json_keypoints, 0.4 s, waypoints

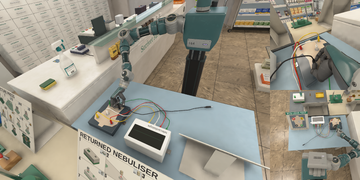R 582 -317 46, 46 45 -77, 70 -72 -1, 0, tips 18 37 106, 18 58 108, 6 45 63, -10 43 56, -22 42 51. Base. Camera 965 116 669, -61 -45 -66, -51 85 -12
{"arm": {"points": [527.4, -371.6, 137.9, 575.2, -310.0, 46.1, 589.1, -324.4, 45.9], "thumb": [18.5, 36.8, 106.1], "index": [18.3, 58.2, 107.9], "middle": [6.2, 44.7, 63.1], "ring": [-10.0, 43.2, 55.9], "little": [-21.8, 41.5, 51.3]}, "base": [0.0, 0.0, 0.000]}

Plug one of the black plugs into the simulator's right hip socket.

{"arm": {"points": [526.3, -370.6, 130.5, 573.4, -308.9, 38.4, 587.3, -323.2, 38.1], "thumb": [20.6, 55.7, 94.3], "index": [22.3, 40.3, 96.8], "middle": [6.2, 44.8, 63.1], "ring": [-10.1, 43.2, 55.6], "little": [-21.2, 40.7, 51.7]}, "base": [-0.1, 0.0, 0.000]}
